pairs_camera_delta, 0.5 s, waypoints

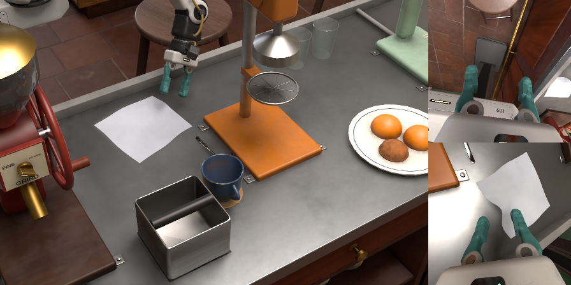R -97 -129 1577, -23 97 12, -80 -11 -59, 38. L -274 -539 1738, -1 73 69, 52 59 -62, 72. Camera 1905, 0 -73 -69

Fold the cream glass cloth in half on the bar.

R: position x=-1 y=+14 z=+8 rotation rx=-11.3 ry=-25.3 rz=+2.5 grip=-3 | L: position x=+0 y=+0 z=+0 rotation rx=-0.1 ry=+0.1 rz=-0.1
